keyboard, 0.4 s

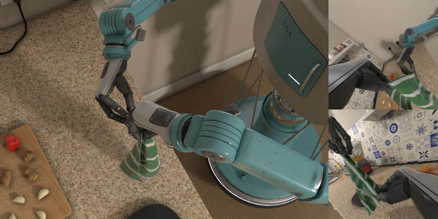R -33 1027 483, 56 48 -67, -77 1 -64, 0, tips 12 40 125, 19 49 125, 4 49 125. L -3 893 387, -24 97 5, 82 23 -52, 0, tips 15 -39 126, 23 -49 125, 5 -50 127. Camera 2094, 4 90 44, 100 -4 0

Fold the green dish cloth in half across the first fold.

R> a33 r13 w13 i5 e3 j7 L> a22 f9 s7 i5 q12 l3
